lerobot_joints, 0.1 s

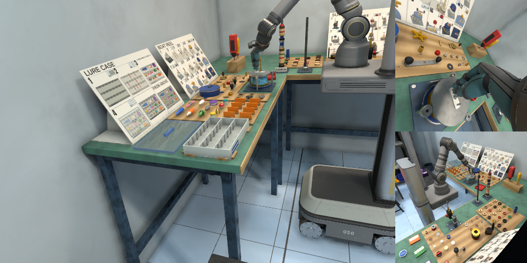R joints -2 22 22 113 -59 55 117, 474 60 907, 0 -1 -100, 57 -82 0, 0, tips 12 33 104, 20 41 105, 5 46 106. Torso joints 531. Base. Camera 167 1428 1223, 40 -82 -42, -91 -39 -11
{"j1.pos": -2.2, "j2.pos": 22.0, "j3.pos": 22.4, "j4.pos": 113.2, "j5.pos": -58.6, "j6.pos": 55.1, "j7.pos": 116.7, "grip.pos": 0, "thumb_x.pos": 12.5, "thumb_y.pos": 32.7, "thumb_z.pos": 104.4, "index_x.pos": 20.1, "index_y.pos": 41.1, "index_z.pos": 105.2, "middle_x.pos": 5.1, "middle_y.pos": 46.0, "middle_z.pos": 105.7, "t1.pos": 530.7, "forward.pos": 0.0, "left.pos": 0.0, "turn_left.pos": 0.0}

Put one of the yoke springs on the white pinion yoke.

{"j1.pos": -2.4, "j2.pos": 22.4, "j3.pos": 22.3, "j4.pos": 113.2, "j5.pos": -58.9, "j6.pos": 54.9, "j7.pos": 117.3, "grip.pos": 0, "thumb_x.pos": 12.8, "thumb_y.pos": 38.1, "thumb_z.pos": 102.8, "index_x.pos": 20.4, "index_y.pos": 42.3, "index_z.pos": 105.6, "middle_x.pos": 5.1, "middle_y.pos": 41.5, "middle_z.pos": 103.2, "t1.pos": 530.7, "forward.pos": 0.1, "left.pos": -0.2, "turn_left.pos": 0.0}
